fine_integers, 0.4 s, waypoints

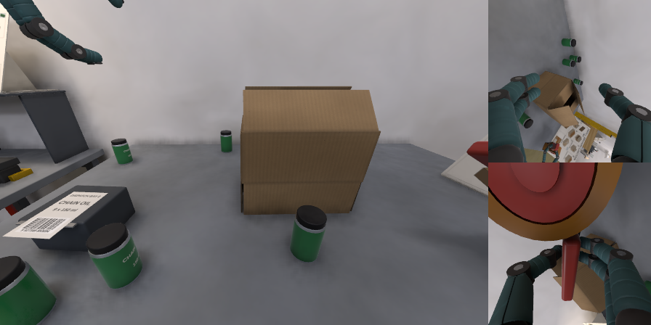R 379 -399 941, 95 1 -30, -27 46 -85, 16, tips 0 -16 145, 12 18 147, -12 16 146. L 520 218 1145, 72 -36 -60, 54 -26 80, 86, tips 0 52 146, 12 -51 147, -12 -51 146. Base. Head 0 26. Camera 200 0 1070, 90 0 -44, 0 -100 0
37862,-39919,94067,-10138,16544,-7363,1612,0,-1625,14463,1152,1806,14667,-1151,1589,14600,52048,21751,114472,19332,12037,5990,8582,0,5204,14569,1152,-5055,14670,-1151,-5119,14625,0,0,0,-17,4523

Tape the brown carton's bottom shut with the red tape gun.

37891,-39929,94120,-10209,16541,-7439,145,0,375,13560,1151,-391,13667,-1151,74,14068,52095,21760,114449,19327,12033,5987,8625,0,5236,14593,1151,-5088,14668,-1152,-5082,14627,2272,5129,-930,-12,4522
